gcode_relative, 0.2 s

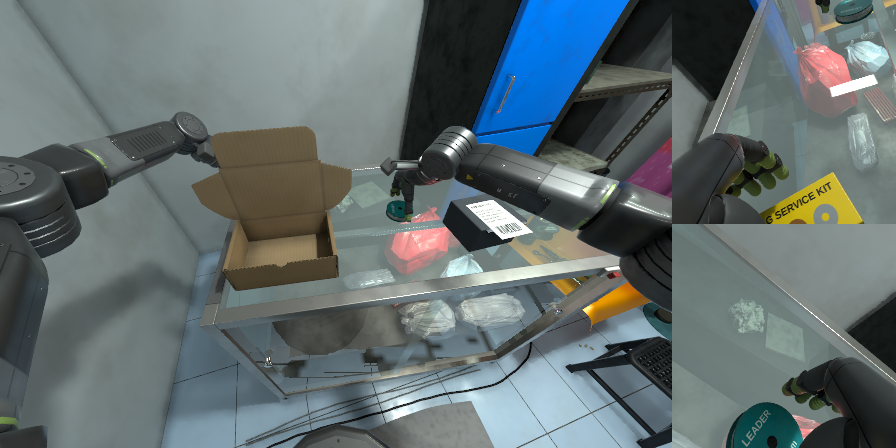R 682 -86 37, 0 1 -100, 97 26 0, 95, tips 15 -9 124, 21 100 126, 4 102 125, -12 103 122, -28 102 103. L 661 312 41, -16 -10 -98, -68 73 4, 72, tips 15 -3 124, 21 -90 125, 4 -90 125, -12 -91 122, -27 -93 108. Base. Head 8 32. Camera 187 14 424, 71 12 -69, 14 -99 -3

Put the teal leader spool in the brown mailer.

T1 G91 G1 X0.2 Y0.0 Z-4.6 A0.0 B0.0 C0.0 S95.1
T2 G91 G1 X0.1 Y0.6 Z-5.5
